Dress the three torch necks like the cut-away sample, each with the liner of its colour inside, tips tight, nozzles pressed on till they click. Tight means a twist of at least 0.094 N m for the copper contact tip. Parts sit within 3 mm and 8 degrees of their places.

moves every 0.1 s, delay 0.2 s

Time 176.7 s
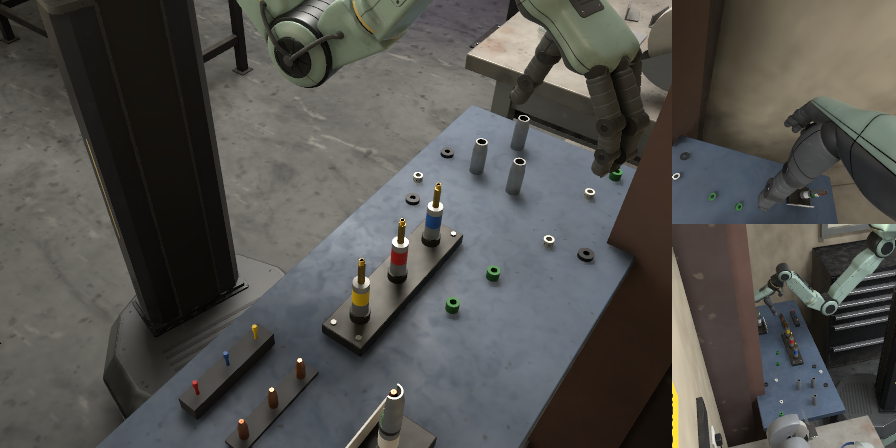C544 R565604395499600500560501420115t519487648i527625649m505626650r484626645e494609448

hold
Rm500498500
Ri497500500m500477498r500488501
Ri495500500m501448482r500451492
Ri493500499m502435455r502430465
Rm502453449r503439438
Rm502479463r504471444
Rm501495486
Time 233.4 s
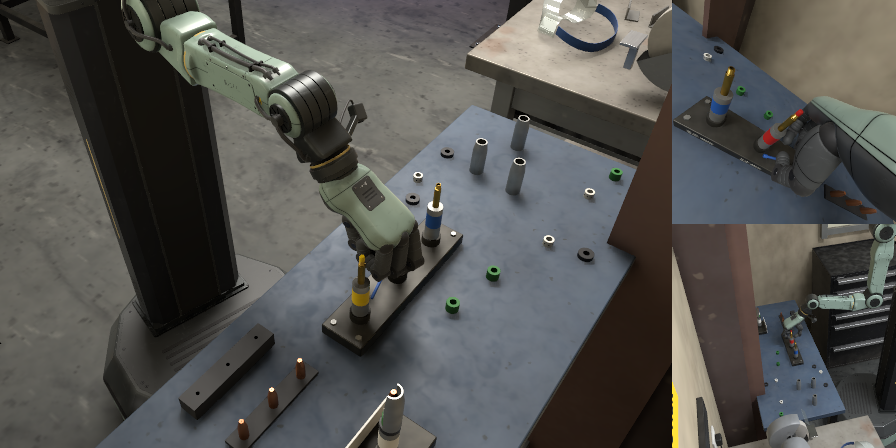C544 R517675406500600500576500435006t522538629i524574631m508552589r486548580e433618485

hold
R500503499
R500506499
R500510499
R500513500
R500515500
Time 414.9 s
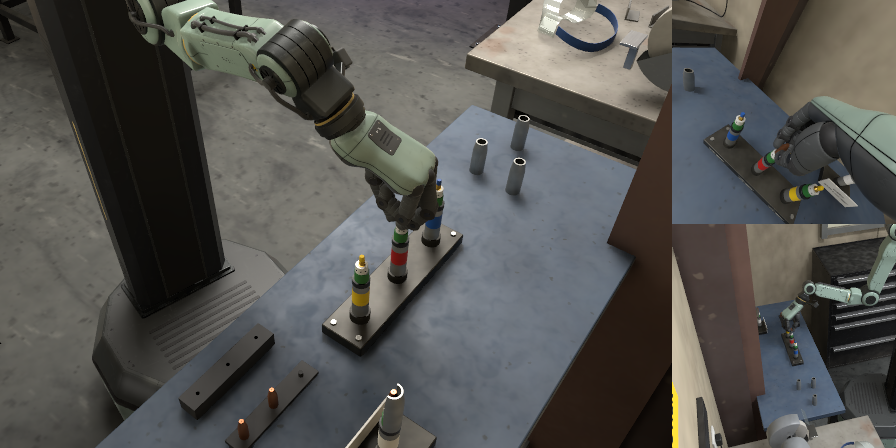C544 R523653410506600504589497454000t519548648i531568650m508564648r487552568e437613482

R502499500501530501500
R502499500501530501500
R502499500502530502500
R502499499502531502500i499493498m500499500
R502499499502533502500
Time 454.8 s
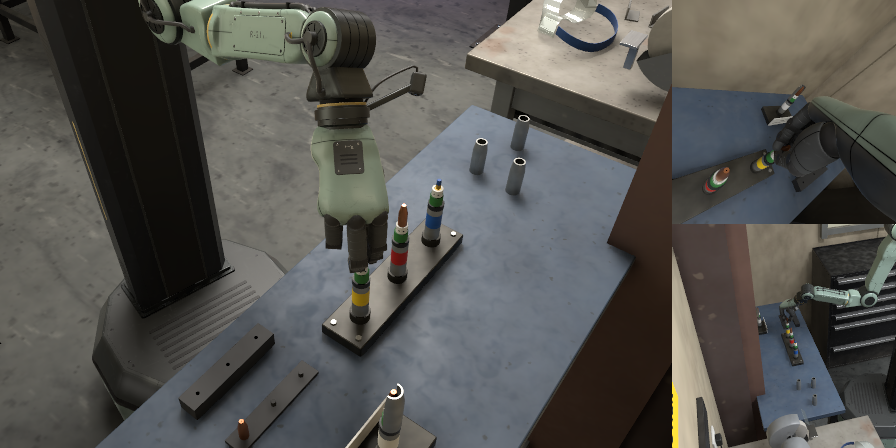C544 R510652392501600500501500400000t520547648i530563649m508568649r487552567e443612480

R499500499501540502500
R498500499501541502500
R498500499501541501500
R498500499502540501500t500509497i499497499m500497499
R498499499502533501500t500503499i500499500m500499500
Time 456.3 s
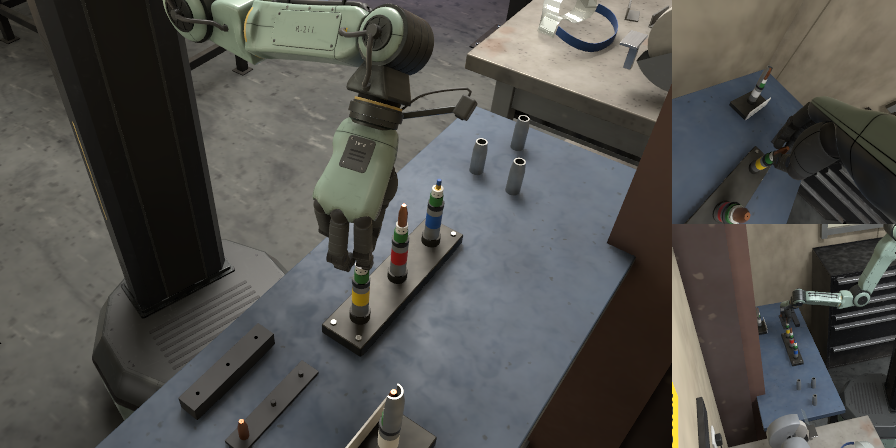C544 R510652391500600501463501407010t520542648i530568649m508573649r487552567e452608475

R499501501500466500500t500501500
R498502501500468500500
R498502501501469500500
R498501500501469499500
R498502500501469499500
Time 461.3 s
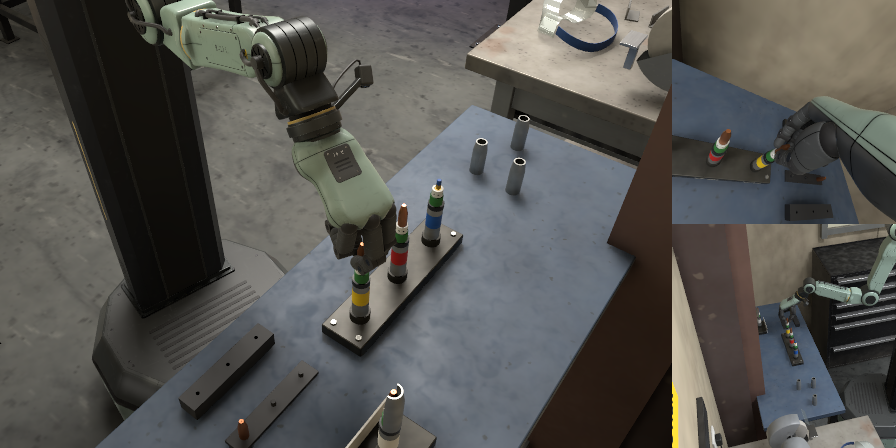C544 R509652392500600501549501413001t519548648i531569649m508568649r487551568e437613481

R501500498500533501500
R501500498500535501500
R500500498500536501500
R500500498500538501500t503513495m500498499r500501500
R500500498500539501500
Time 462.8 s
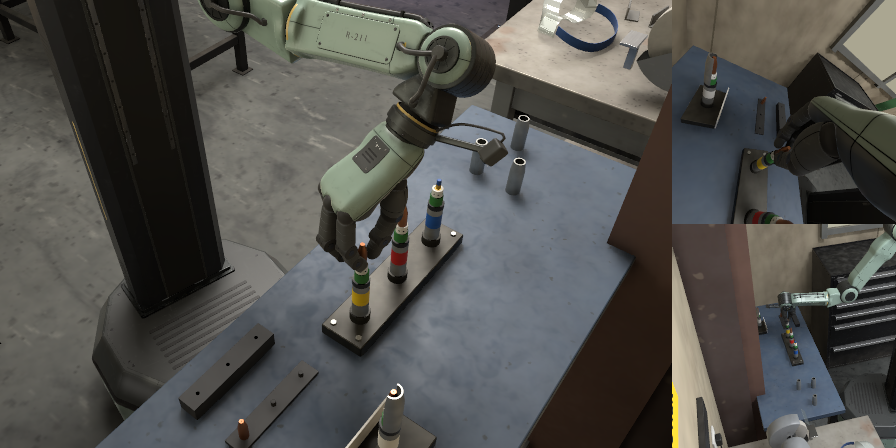C544 R511652391501600500415501447006t519544649i530569649m508569648r487552568e467599465

R498501501500459500500i500500501
R498501500500461500500t499501499i500499500m500499500
R498501500500463500500m500498500
R498500501500465500500
R498500500499467499500
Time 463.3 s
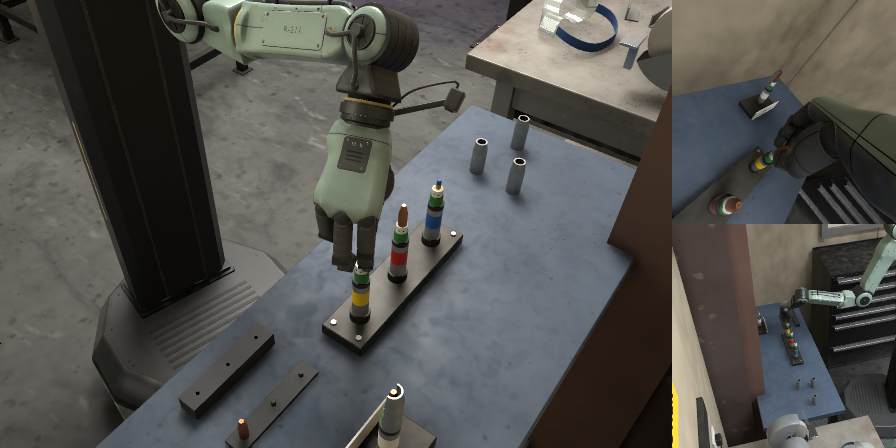C544 R510652391500600501476501403010t520543648i531571650m508572648r487552568e449610477

R499501500500468499500t500501500
R499501500500468500500
R499501500500468500500
R498501500501469499500
R499501499501469499500
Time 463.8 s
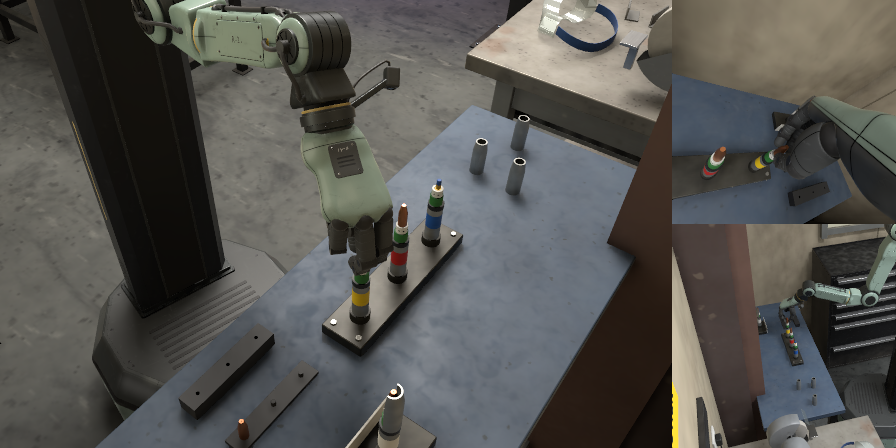C544 R509652391499600500538501407008t519544648i531571649m508570648r487552568e439613481

R499501499500469500500
R499501499500469500500i500498500
R499500499501469499500
R499500499501467500500
R499501499501464500500
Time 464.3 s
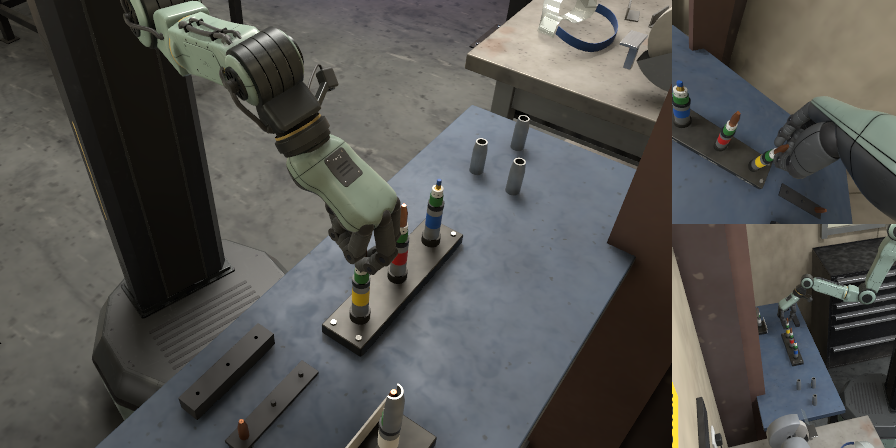C544 R509652391499600499583501444008t520544648i531572650m508570648r487552568e437612476

R500500499501463500500i499498499
R500500499501461500500
R500500499501459500500
R500500499501458500500
R500499498501458500500i500499499
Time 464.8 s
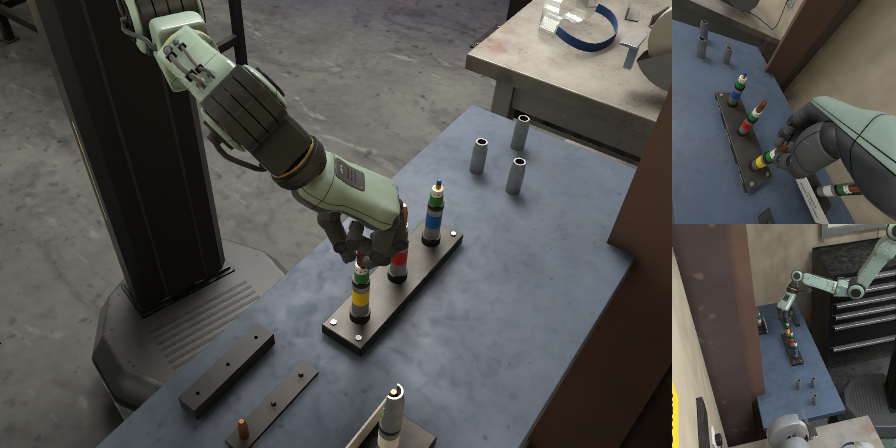C544 R509652391499600498600501508007t519544648i530571649m508570648r487552568e442606460

R500499499502458501500
R500499499501460501500
R500499500501462500500
R500499500501465500500t500499501i500503501m500503501r500497512
R501498501501471501500t500502501
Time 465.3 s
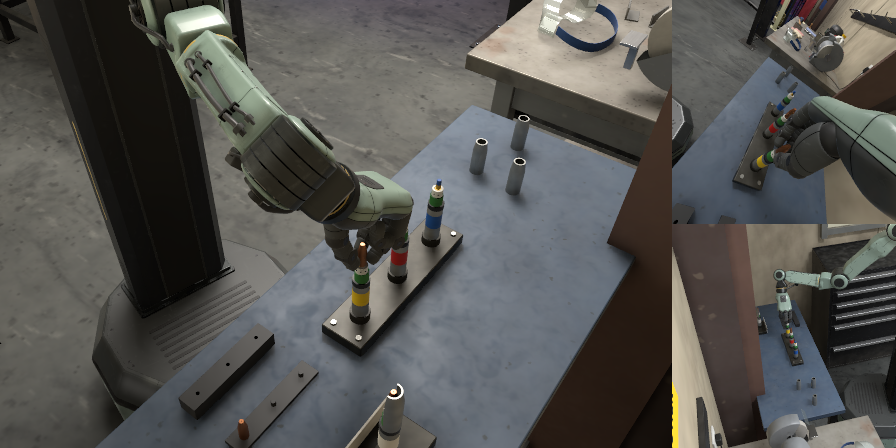C544 R509652390500600498565501576007t519544648i530571649m508570648r487552568e453590440

R500498501500479501500i500504501
R500499500500489500500t500504500
Rt500501499i500501500
R500499500t501504499i500498500m500499500r500500499
Rt501509497i500495499m500496499r500500496
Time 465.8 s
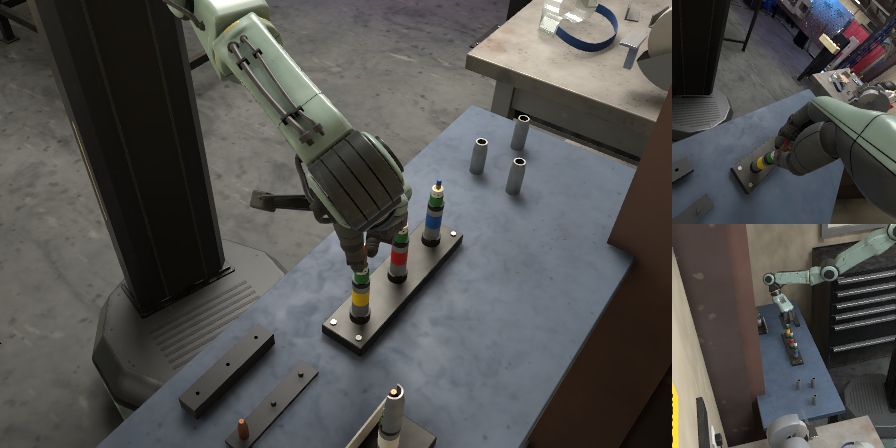C544 R509652390501600499524500597009t519545649i530574650m508573649r487549579e464577431

Rt501513496i499493498m500494498
R500500501500503501500r500500496
R500500501500516501500t501512496r500500497
R499500501500529500500r500500497
R499500502500535499500r500501497
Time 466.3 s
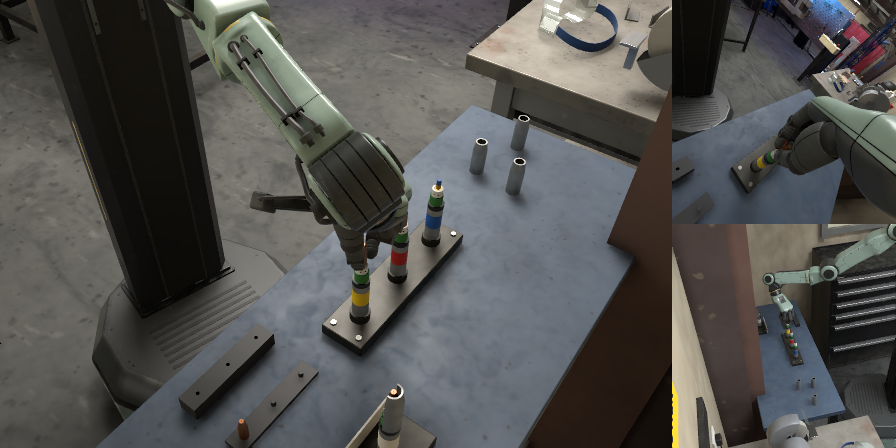C544 R509652389500600499525501597003t520548648i530569648m508571649r487549576e463577431

R499500502500538499500i500497499m500495498r500501497
R500500501500540500500r500501497
R500500501500541500500r500501497
R500500501499542499500
R501500502499542499500t500510496r500501498
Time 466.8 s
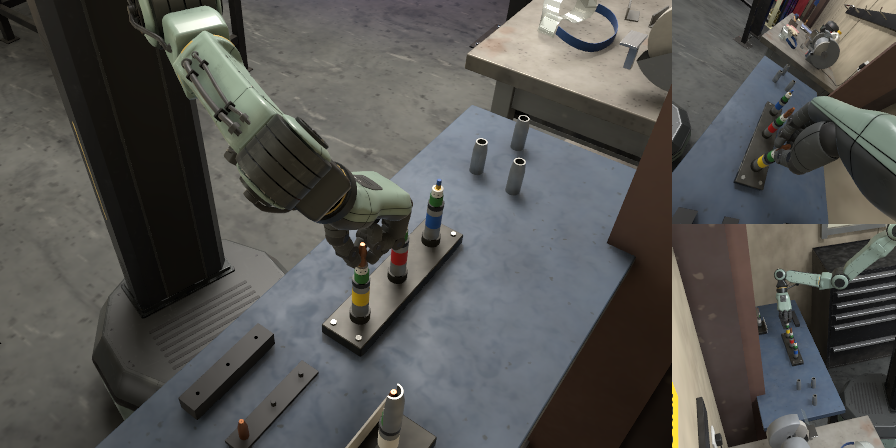C544 R508652390499600500578501562002t520549648i530569648m508571649r487550571e450594444

R501500501499540499500
R501500501500538500500
R501500500500537500500
R501500500499535500500
R501500500499533500500
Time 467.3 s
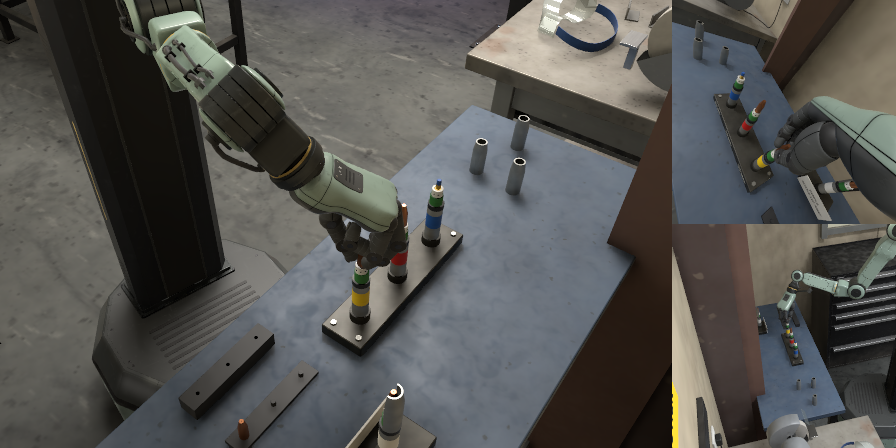C544 R508652391499600501599501490002t521549648i531569648m508570649r487551568e440608464

R501500499499532500500
R501500499499531500500
R501500499499531500500
R501500499499531500500
R501500499499531501500
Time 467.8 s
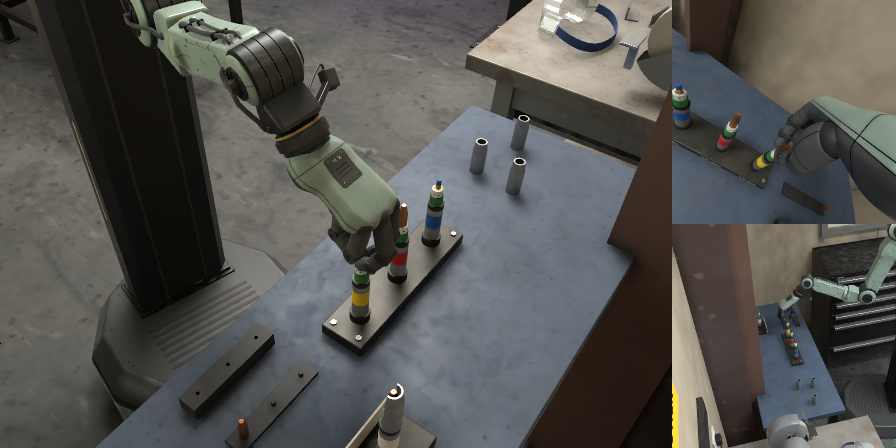C544 R509652392499600501574501433002t521549648i531569648m508570649r487551568e437612478

R501499498500531501500
R501500498500530500500
R500500498500531501500t499511496m500497499r500501499
R500499498500533501500
R501500498500534501500
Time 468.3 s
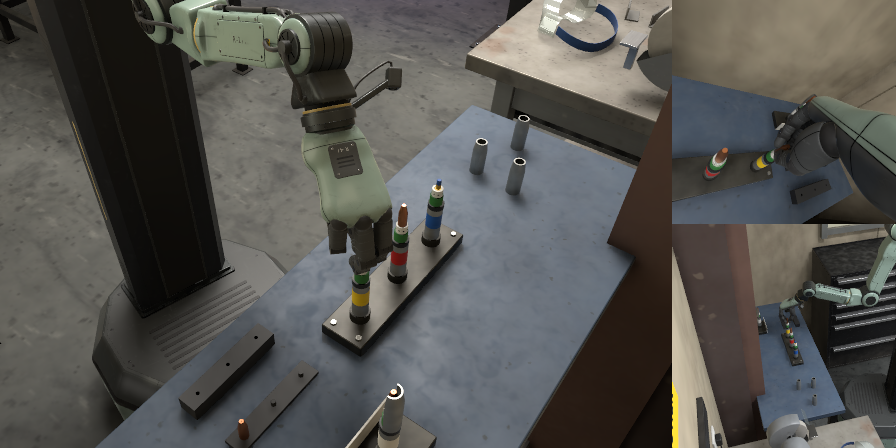C544 R510652392500600501524501403002t521548648i530569648m508569648r487551568e440613481

R500500498500535501500
R500499497501538501500
R499499497501540501500
R499500498501540501500
R499500498501541501500
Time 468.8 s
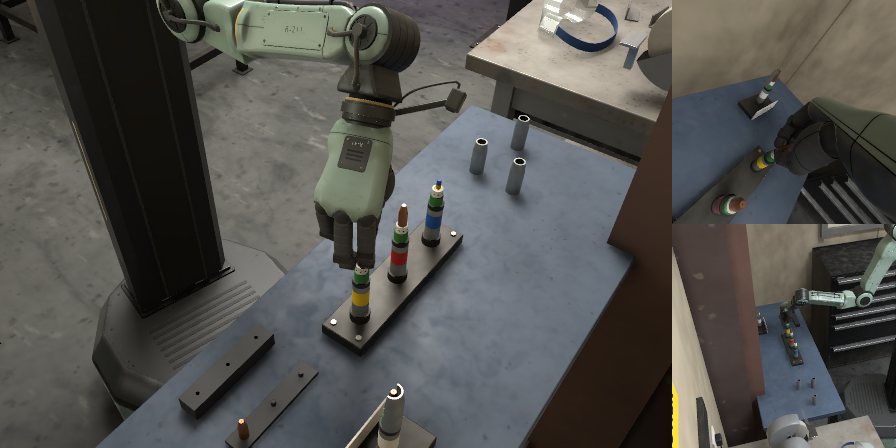C544 R510652392501600500459501409002t520548648i530569648m508569649r487552567e452608475

R498500498501539502500t500509497i500499500m500498499
R498499498501532502500t500503499m500499500
R498499499502521501500t501500500i500501500m500501500
R497499499502496500500t501500500
R497499500501473500500t501500500i500502500m500501500
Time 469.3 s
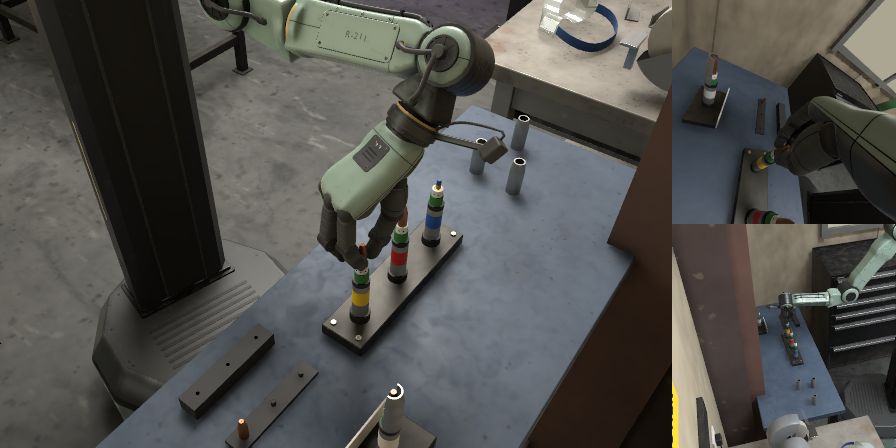C544 R511652391501600499410500457003t519547648i531568648m508569649r487552567e469596462

R497500502500461501500t501500499i500502500m500501500
R498501502500458501500
R498501502501457501500i500499500
R497501501501459500500t499502499
R497501501500460500500i500498500
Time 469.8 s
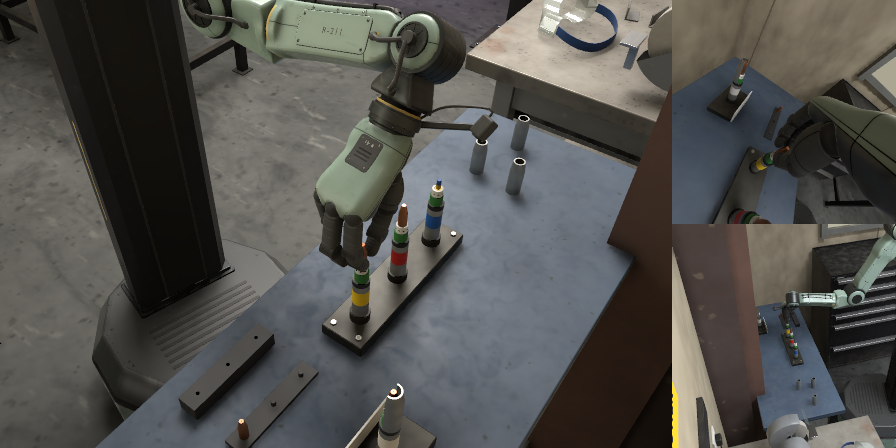C544 R510652391500600500437500423008t520543648i530570648m508571649r487552567e459604471

R497501501500462500500i500498500
R498501501500465500500
R498501500500467499500t499502500
R498501500500467499500i499498499
R498501500500468500500t499503500i499497499
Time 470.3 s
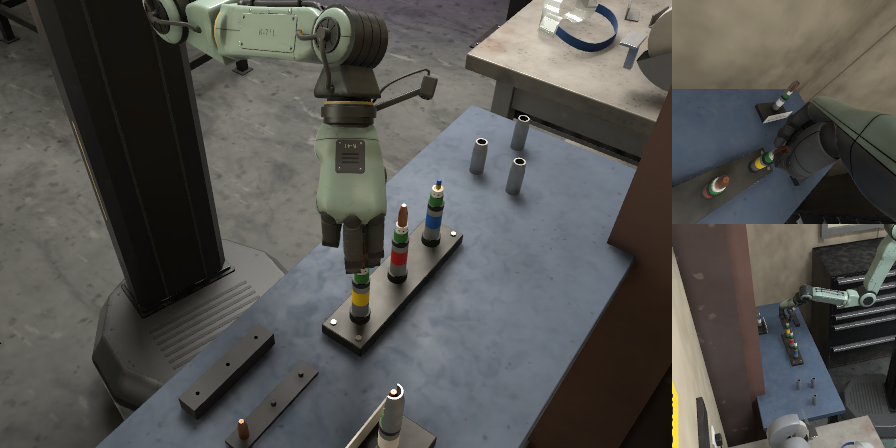C544 R510652391499600501504501400007t520544648i531569649m508571649r487552567e443611480

R498501500500469500500
R498501500500469500500
R498501499501469500500
R499501499501469500500i500496499
R499501499501468499500t500502499
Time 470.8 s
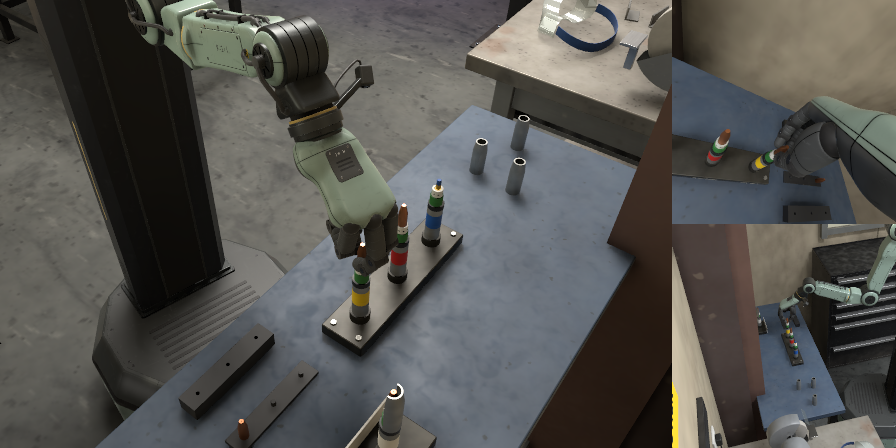C544 R509652391499600500559500420006t519545648i530569649m508571649r487552567e437613480

R498501499501467499500
R498501499500466500500i499496499
R499500498500465500500i499496498
R499500498501462500500t500501499
R499500498501460500500
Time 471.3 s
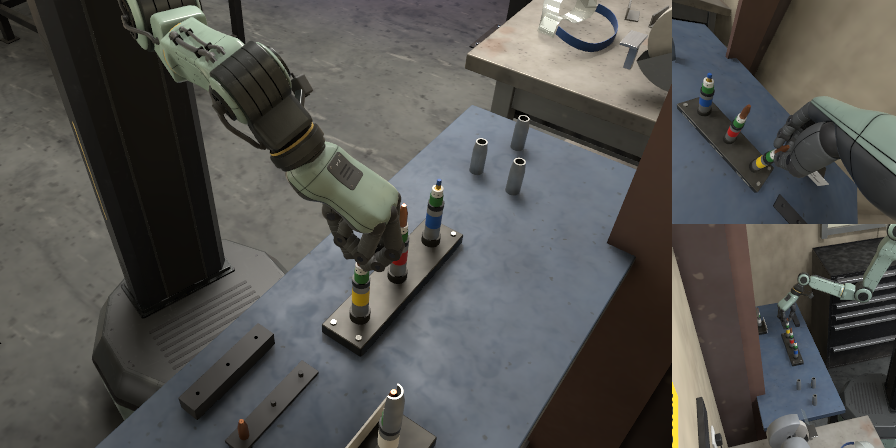C544 R509652391499600499595501468005t520545648i531568649m508571649r487552567e438610471

R500499498501458500500
R500499498501457500500i499497499
R500499498501457500500t500501500
R500499499501458500500
R500499499501460500500
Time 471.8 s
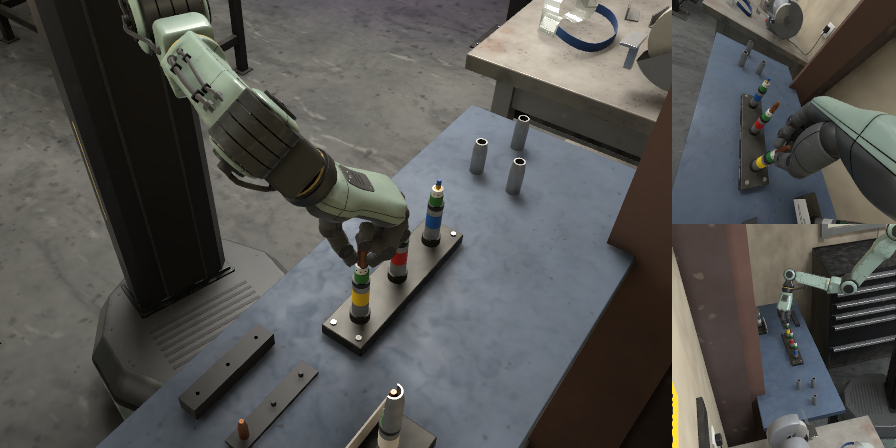C544 R509652390499600499591501541005t520545647i531567648m508571649r487552567e446600451

R500498498501462500500t500496501i500504501m500501501r500497509
R501498499501468500500t500498501r500496513
R501498500500475500500t500504499i500502501m500498499r500497509
R500499501500485500500t501511497i499497500m500495498r500501500
Rt501512496i499495499m500494497r500500496
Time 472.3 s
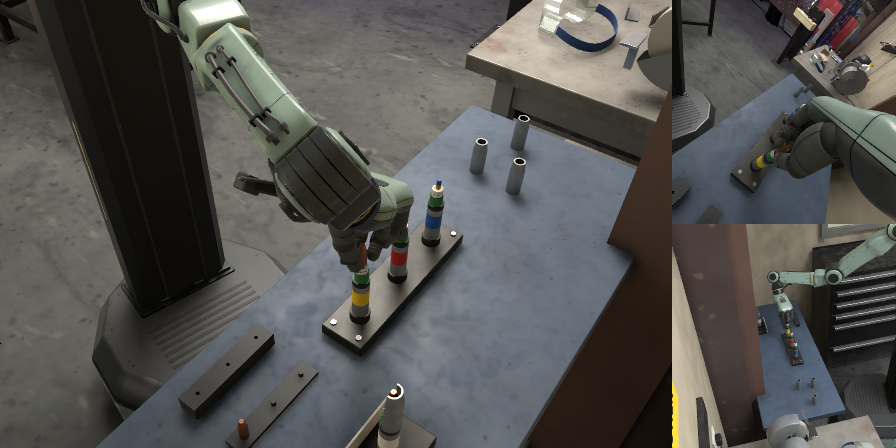C544 R509652389500600499543501590009t520543648i530570649m508572650r487549574e459583434

Rt501508498m500496499r500500497
Rt501509497m499496499r500500497
Rr500501497
R499499501500512500500t501506498i500499500m500497499r500501497
R499499501500527500500r500501497
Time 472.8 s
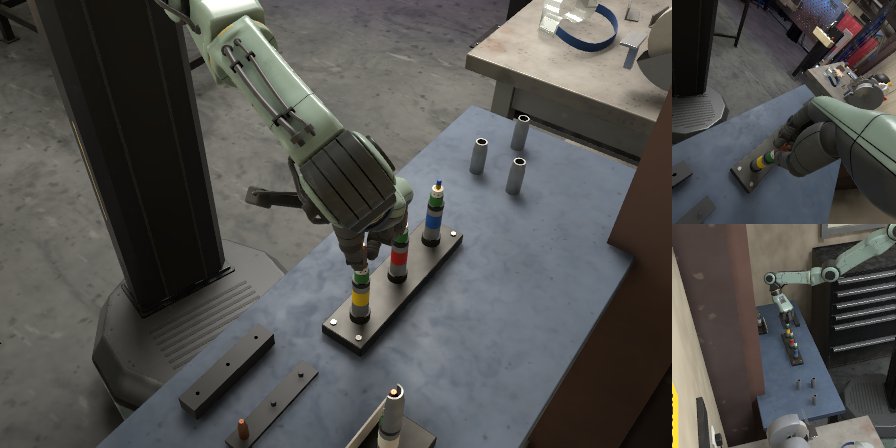C544 R509652389500600499531501595003t519547647i530569649m508570649r487549574e462579432

R498499501500534500500t501508497i500497499r500501497
R498500501500537500500t501509497m500496498r500501497
R499500502500540500500r500501498
R500500502500542499500t501509497i499496499m500495498
R500500502500542499500r500501499
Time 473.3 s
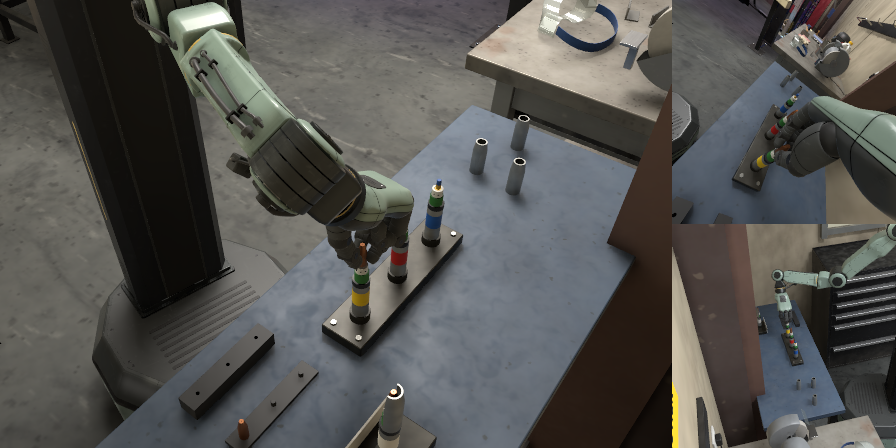C544 R509652390499600499571501571003t520548647i530569649m508570649r487551569e452592441

R500500502500542500500
R500500501499541500500
R500500501499538499500
R500500501499536499500
R501500501499534500500
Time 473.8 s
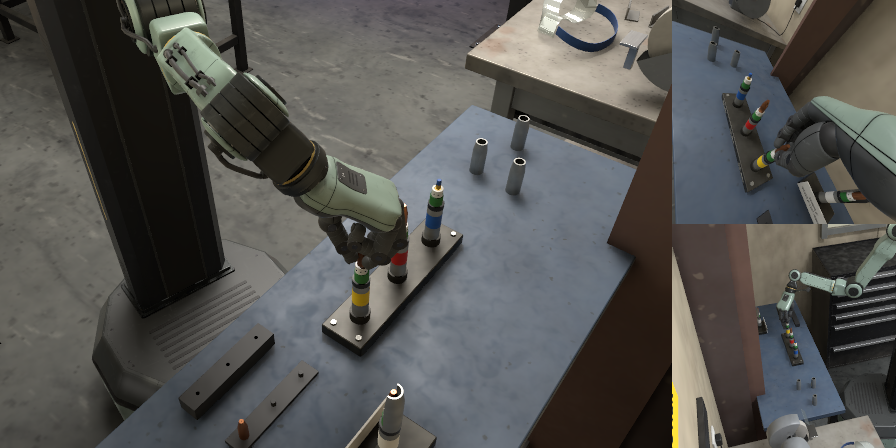C544 R508652391499600500600501500002t520548647i530569649m508569649r487552567e441606461

R501500501499533500500
R501499500499532500500
R501499500500531500500
R501499499500531500500
R501499499499530500500
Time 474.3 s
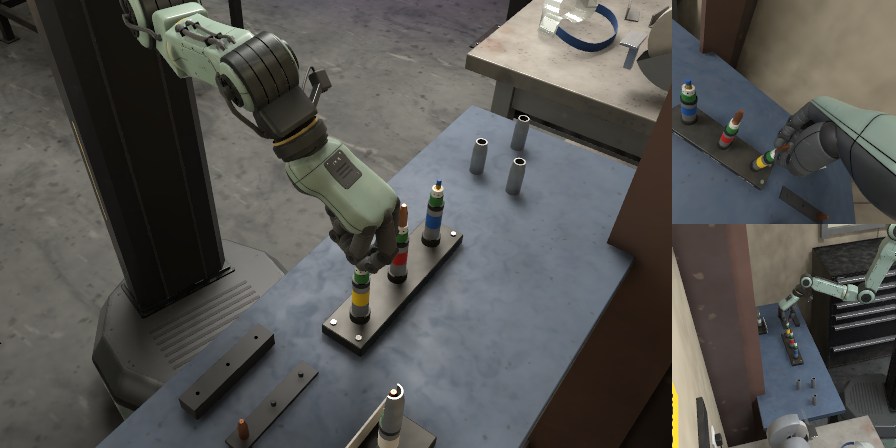C544 R509652391499600501579501439002t520548647i530569649m508569649r487552567e437612477

R501499499499530500500
R501499499500531501500
R501499499500531501500
R501499498500531501500
R501499498500533500500
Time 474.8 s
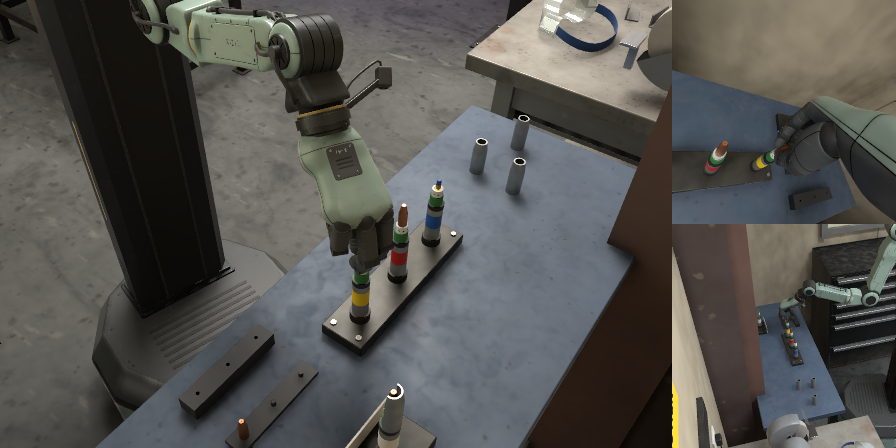C544 R509652392500600501532501405002t520547647i530569649m508568649r487552567e439613481

R500499499500535500500
R500499498500537501500
R501500498500539501500
R501499498501541501500
R500499498501541501500
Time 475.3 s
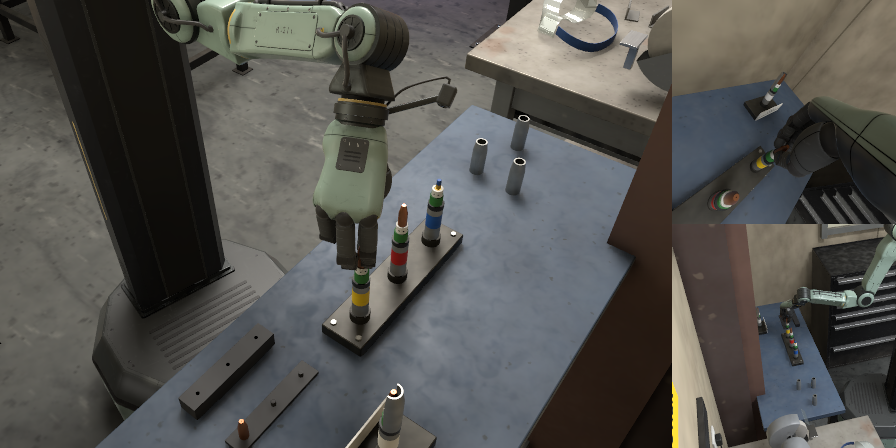C544 R510652392501600500469501405002t520547647i530568649m508567648r487552567e450609477

R500500498501541501500
R500499498501537501500t501506498i500498499m500499500
R499499498501529501500t500501500i500499500m500499500
R498499499502512500500t500499500i500501500m500501500
R498500500502485500500
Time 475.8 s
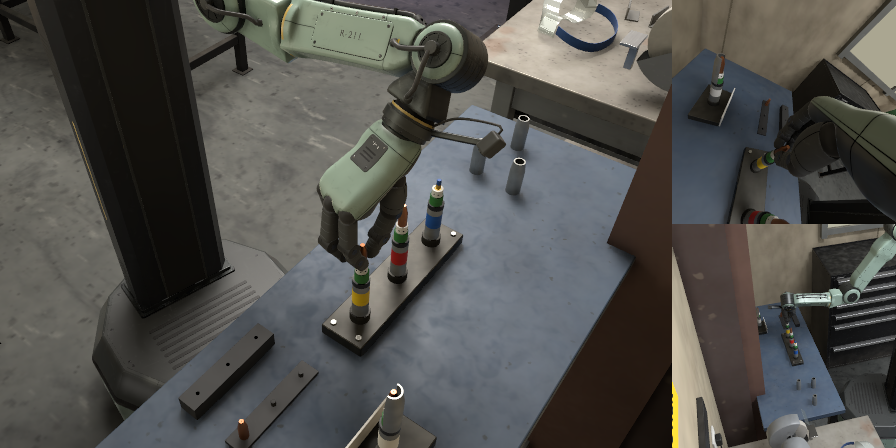C544 R511652391501600499412500452002t519547647i530568649m508568649r487552567e468598464

R498500500501466500500t501500500i500502500m500502500
R498500502500460500500t501500500i500502500
R498500502500459500500m500502500
R498501502500459501500t500501499m500501500
R498502501500460500500
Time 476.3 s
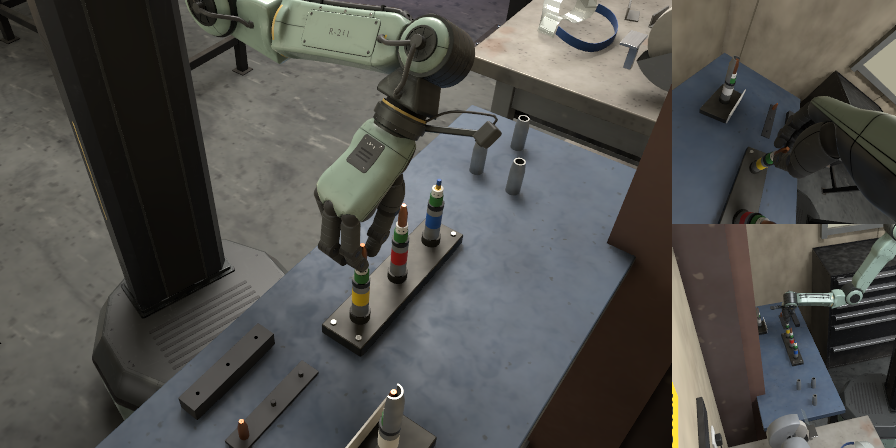C544 R510652391501600500429501429008t520543648i530570649m508570649r487552567e461603469

R499502500500461500500
R498501500500463500500
R498501501500465499500
R499501501501467499500
R499501500501468500500
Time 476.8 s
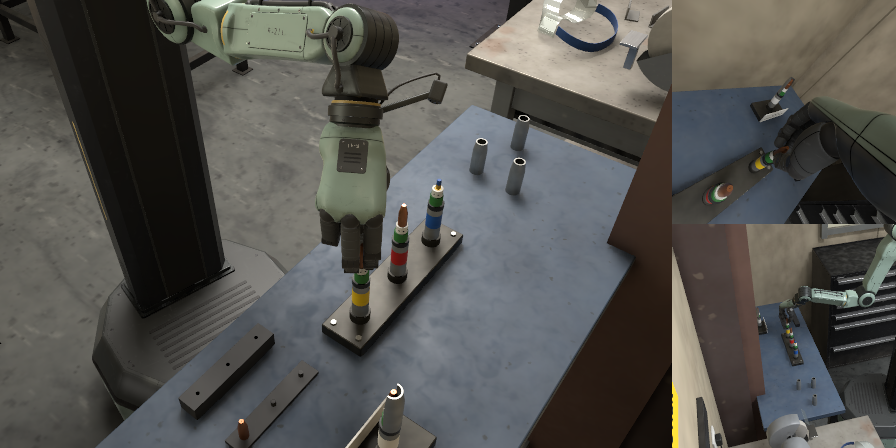C544 R510652391499600500495500400009t520543648i530570649m508571649r487552567e445611479

R499500500500469500500
R499500500500469499500
R499501500500469499500
R499501499501469499500
R499500499501469500500
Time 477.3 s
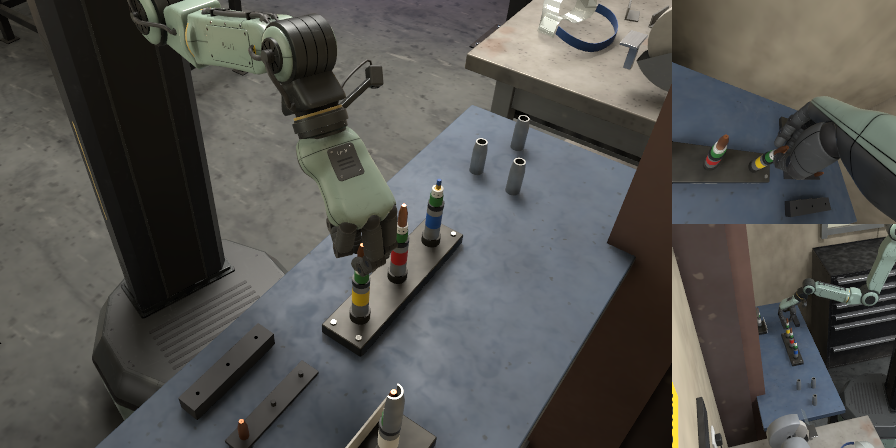C544 R509652391499600500553501415008t520544647i530571649m508571649r487552567e438613480

R500500499501468500500
R500500499501466499500
R499500499501465499500
R499500499501464500500
R500500499501462500500
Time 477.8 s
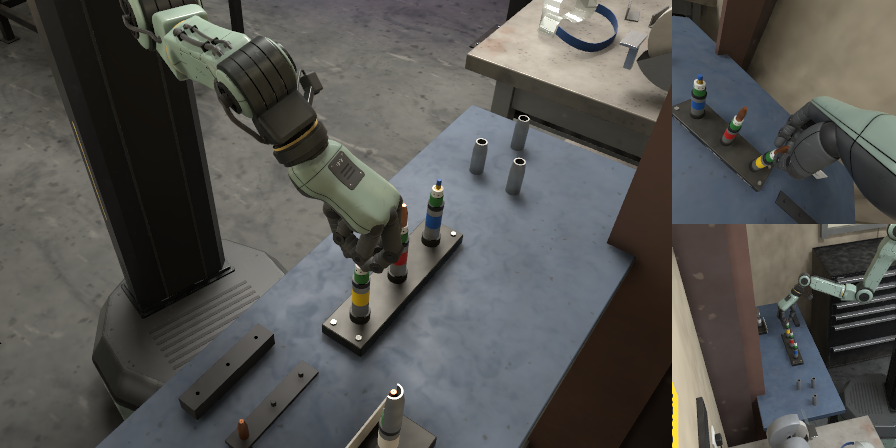C544 R509652391499600500592501460008t520544647i530571649m508571649r487552567e438611472

R500500499501460499500
R500499498501459499500
R501499498501457500500
R500499499501457500500i500499500
R500498499501459500500
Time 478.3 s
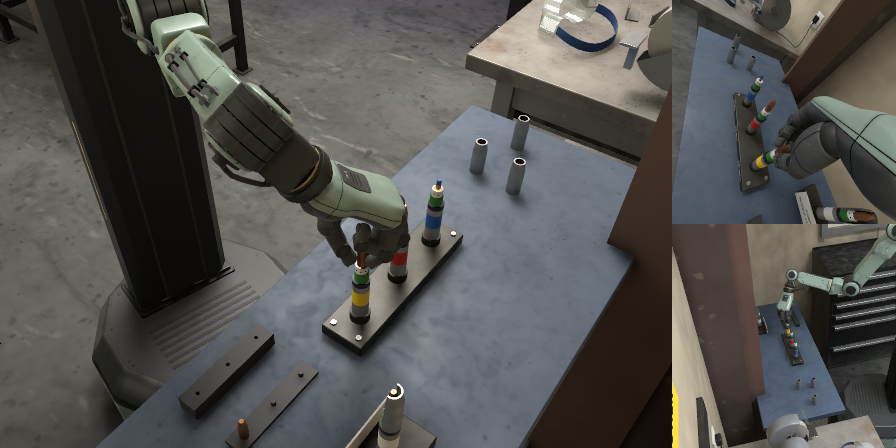C544 R509652390499600499595501531008t520544647i530571649m508571649r487552567e445602454

R501498500501462500500t500498501i500502500m500500501r500497513
R501498500501470500500t500501501i500502500m500502501
R500498500500479501500
R500498501500489501500t500503500i500502500r500500503
R500499501t500504500
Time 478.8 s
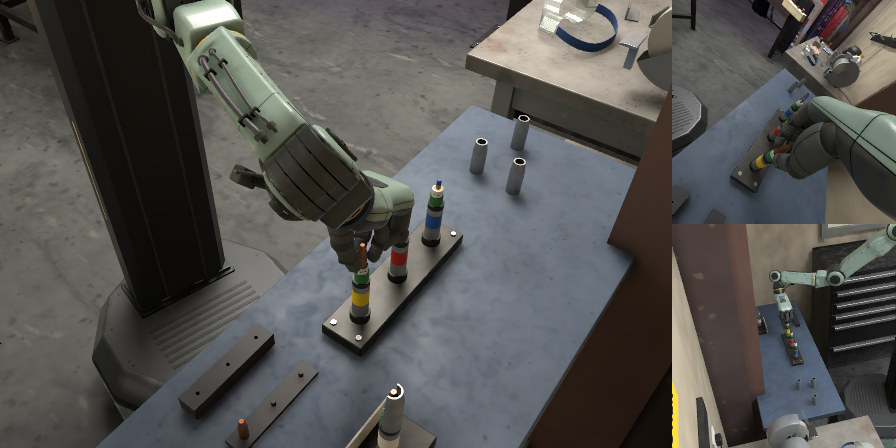C544 R509652389500600499552500586010t520543648i531572649m508571650r487549577e457585436

hold
Rt500500499m500499500
Rt500504498i500498500m500497499r500500498
R500500500500505500500t501509497i499496499m500495498r500500496
R500500500500519500500t501511497i499495499m499494498
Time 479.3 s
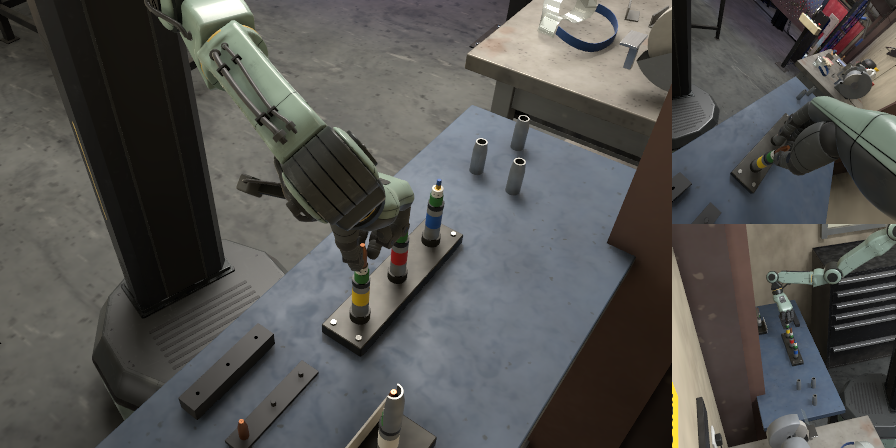C544 R509652390500600499543501590009t519546649i531574649m508572650r487549580e459583434

R499500501500531500500t501509497m500496498r500500496
R499500502500537499500t501509497r500500497
R499500503500540499500t501509497i500496499m500498499r500500497
R500500503500541499500t501510497m500497499r500500497
R500500502500541500500r500501497
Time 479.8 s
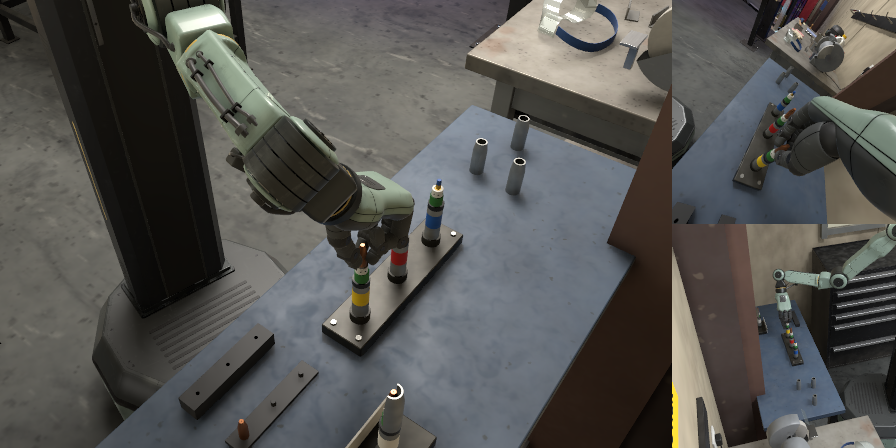C544 R509652389499600499575501566003t520548647i530572649m508569648r487549574e451593442

R500500502500542500500m500496499r500501497
R501500502499541499500t502510497i499496499r500501497
R502500502499538499500r500501497
R502500501499536500500t502511497
R502500501499534500500t503512496r500502498
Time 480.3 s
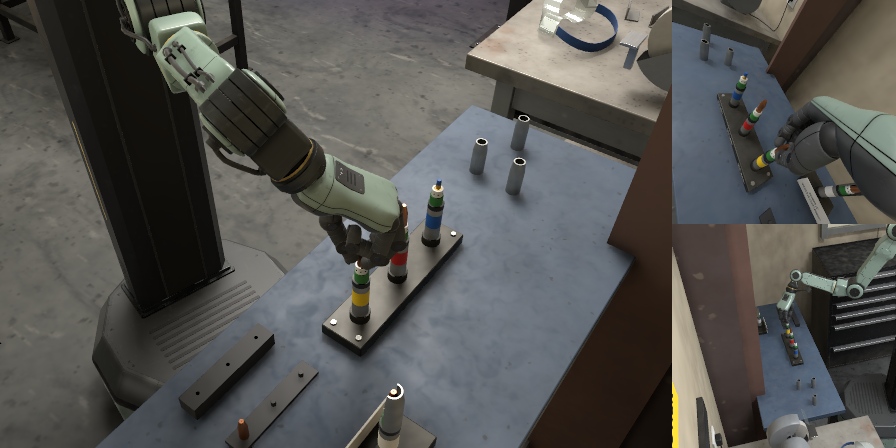C544 R508652391499600500600501494002t519549648i531571649m508569649r487550570e441607463

R502500501499532500500
R502500501499532500500
R502500500499531500500
R502500500499531500500
R502500499499531500500
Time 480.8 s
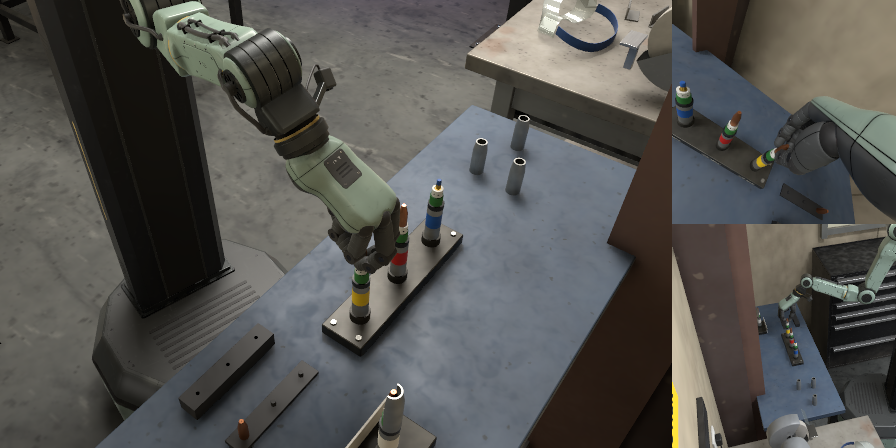C544 R509652392499600501576501435002t519549648i531571649m508568649r487552567e437612477

R502500499499531500500
R502499499499531500500
R502499498500531500500i499495498
R502500498500533501500
R502500498500535501500
